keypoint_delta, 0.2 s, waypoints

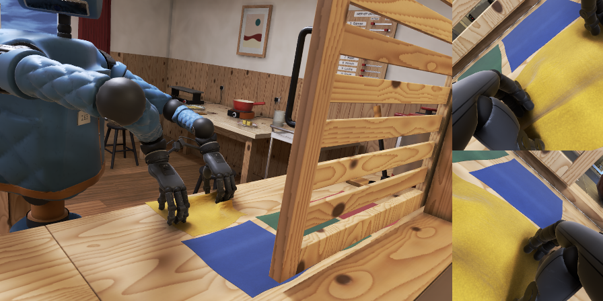R -100 422 887, 1 100 -1, 67 -1 -74, 74, tips 17 2 124, 28 92 125, 6 92 124, -17 93 121. L 13 422 1032, 1 100 -1, -67 2 74, 42, tips 16 -17 123, 26 -76 125, 6 -76 124, -15 -76 121. Camera 439, 3 25 97, 99 -12 0

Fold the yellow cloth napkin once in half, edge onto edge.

R500503500502500497496500503t500500500i500500500m500500500r500500500 L499505501497500504503500497t501503500i500497500m500497500r499498500
